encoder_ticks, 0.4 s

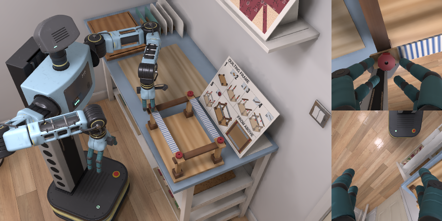R joints -12 125 35 122 129 -87 -45, 360 -251 1137, 0 0 -100, 0 100 0, 112, tips 19 -66 131, 19 66 131, -19 66 131, -19 -66 131. L joints 88 50 -81 125 92 -96 -167, 374 141 1006, 0 0 -100, 46 -89 0, 43, tips 18 30 130, 19 -30 131, -19 -21 129, -19 21 129. Torso joints 707. Base. Camera 832 -851 2259, -23 61 -76, 93 36 1
1912,3467,2444,3436,3514,1058,1540,112,19,-66,131,19,66,131,-19,66,131,-19,-66,131,3045,2615,1123,3475,3100,953,149,43,18,30,130,19,-30,131,-19,-21,129,-19,21,129,707,0,0,2048

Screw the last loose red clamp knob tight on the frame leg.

1911,3467,2444,3436,3514,1058,1540,112,19,-66,131,19,66,131,-19,66,131,-19,-66,131,3045,2610,1122,3471,3099,953,219,42,18,29,130,19,-29,131,-19,-28,131,-19,28,131,707,0,0,2048
